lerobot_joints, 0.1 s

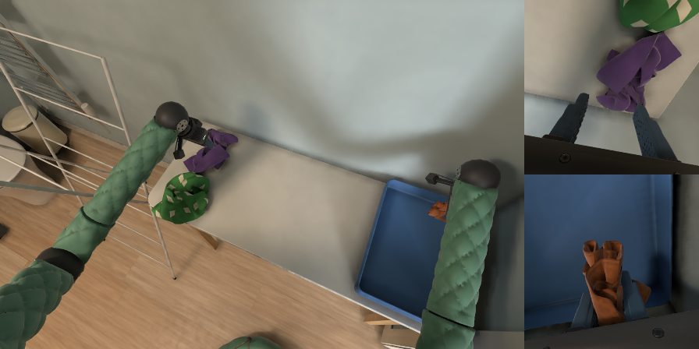R joints 30 13 -7 78 7 -107 91, 861 -368 118, 0 -16 -99, 100 1 0, 22. L joints 15 36 -10 104 35 -94 16, 758 441 191, 30 1 -95, 0 100 1, 55. Torso joints 933. Base. Camera 368 -44 953, 41 27 -87, 43 -90 -8
{"right_j1.pos": 29.7, "right_j2.pos": 13.4, "right_j3.pos": -7.1, "right_j4.pos": 78.2, "right_j5.pos": 6.5, "right_j6.pos": -106.6, "right_j7.pos": 91.2, "right_grip.pos": 20, "left_j1.pos": 15.4, "left_j2.pos": 36.0, "left_j3.pos": -9.6, "left_j4.pos": 104.2, "left_j5.pos": 34.6, "left_j6.pos": -93.7, "left_j7.pos": 16.0, "left_grip.pos": 50, "t1.pos": 932.7, "forward.pos": 0.0, "left.pos": 0.0, "turn_left.pos": 0.0}

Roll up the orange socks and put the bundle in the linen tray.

{"right_j1.pos": 29.8, "right_j2.pos": 13.5, "right_j3.pos": -6.8, "right_j4.pos": 76.3, "right_j5.pos": 6.5, "right_j6.pos": -104.9, "right_j7.pos": 91.0, "right_grip.pos": 16, "left_j1.pos": 15.4, "left_j2.pos": 36.0, "left_j3.pos": -9.6, "left_j4.pos": 104.2, "left_j5.pos": 34.6, "left_j6.pos": -93.8, "left_j7.pos": 16.0, "left_grip.pos": 50, "t1.pos": 932.7, "forward.pos": 0.0, "left.pos": 0.0, "turn_left.pos": 0.0}
